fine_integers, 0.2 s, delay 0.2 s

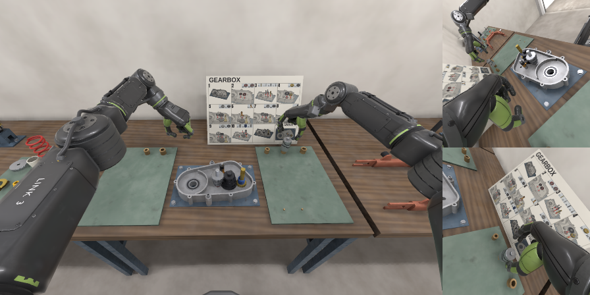R 653 -268 119, -1 0 -100, 76 65 -1, 54, tips 15 13 124, 24 81 126, 7 82 125, -10 41 66, -21 39 60. L 616 151 126, 0 0 -100, 22 97 0, 13, tips 18 -27 106, 17 -67 108, 7 -44 74, -10 -40 66, -22 -39 60. Base. Head 0 43. Camera 107 -1 555, 73 0 -68, 0 -100 0
65298,-26791,11912,-13183,-28394,26,5380,1506,1265,12434,2360,8126,12557,663,8164,12509,-997,4078,6556,-2142,3926,5961,61564,15124,12585,-3535,-31203,-27,1300,1756,-2716,10615,1726,-6672,10770,658,-4360,7383,-964,-4035,6561,-2159,-3910,5952,0,0,0,-7,7511

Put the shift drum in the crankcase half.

66535,-27973,10113,-13099,-28518,72,5408,1520,1315,12434,2358,8157,12558,660,8181,12511,-996,4077,6565,-2128,3936,5961,61576,15140,12585,-3505,-31210,-24,1310,1714,-2676,10652,1757,-6700,10712,658,-4373,7336,-967,-4035,6540,-2149,-3906,5925,-23,-17,-1,12,7510
